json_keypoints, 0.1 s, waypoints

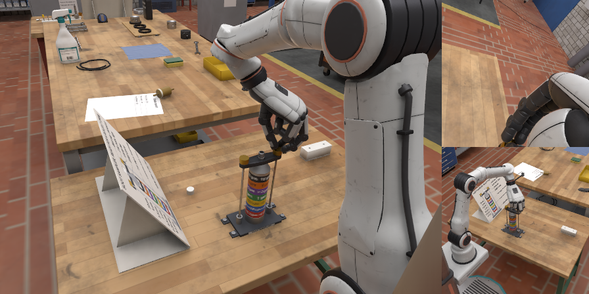R 533 -114 260, 1 0 -100, -49 -87 -1, 1, tips 19 57 174, 33 75 176, 9 85 177, -14 60 81, -31 59 74. Base. Camera -100 295 725, 78 -30 -55, -34 -94 3
{"arm": {"points": [531.9, -114.0, 380.3, 538.5, -104.7, 260.4, 528.1, -123.3, 260.3], "thumb": [19.3, 57.2, 173.6], "index": [32.8, 74.8, 175.7], "middle": [8.7, 84.8, 176.7], "ring": [-14.5, 60.4, 81.0], "little": [-30.8, 58.5, 73.5]}, "base": [0.0, 0.0, 0.000]}

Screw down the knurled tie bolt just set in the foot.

{"arm": {"points": [531.4, -114.5, 375.7, 537.6, -106.8, 255.6, 525.1, -122.4, 255.7], "thumb": [23.3, 66.7, 170.6], "index": [32.5, 73.3, 175.0], "middle": [8.3, 79.3, 174.3], "ring": [-14.5, 60.0, 82.1], "little": [-29.9, 58.0, 74.6]}, "base": [0.0, 0.4, 0.000]}
